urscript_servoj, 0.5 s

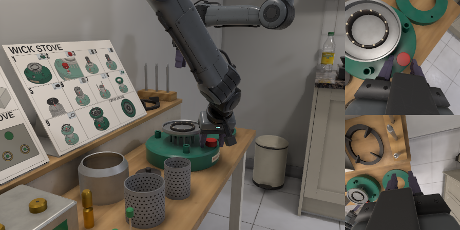R joints 2 -2 9 96 -2 -90 -10, 469 -291 259, 14 1 -99, 7 -100 0, 32. L joints 27 27 -123 83 25 -28 50, 186 34 72, 32 -48 -82, -83 -56 0, 48. Torso joints 745. Base. Camera -134 834 400, 48 -83 -27, -87 -50 0
servoj([0.0339, -0.0279, 0.1530, 1.6695, -0.0433, -1.5653, -0.1797]) # right
rq_move(169) # right
servoj([0.4720, 0.4629, -2.1485, 1.4407, 0.4409, -0.4913, 0.8644]) # left
rq_move(124) # left
set_torso([0.745])
set_base([0.000, 0.000, 0.0000])

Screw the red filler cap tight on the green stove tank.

servoj([0.5911, 0.3789, -2.3572, 1.4290, 0.4957, -0.5508, 1.0358]) # left
rq_move(133) # left
set_base([0.000, 0.000, -0.0001])
